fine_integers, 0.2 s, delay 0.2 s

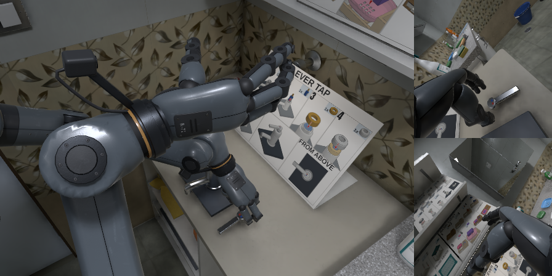R 536 76 579, 57 82 7, 82 -57 2, 96, tips 17 -13 122, 29 106 123, 6 107 125, -18 107 121. L 610 153 59, 22 6 -97, -39 92 -3, 58, tips 17 -10 124, 27 -84 125, 6 -84 125, -13 -40 66. Camera 409 -247 780, 18 67 -72, 96 -26 0
53621,7557,57936,-15659,-8410,-17036,9600,1685,-1261,12197,2906,10595,12350,560,10687,12460,-1797,10678,12108,61047,15260,5870,-5834,28554,282,5775,1652,-953,12370,2689,-8356,12510,560,-8400,12503,-1312,-4026,6629

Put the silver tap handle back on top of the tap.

53584,7540,57950,-15662,-8403,-17051,9600,1683,-1259,12197,2905,10593,12350,560,10686,12460,-1797,10676,12109,61028,15317,5682,-5837,28501,254,5803,1660,-927,12370,2738,-8419,12508,560,-8435,12504,-1320,-4025,6638
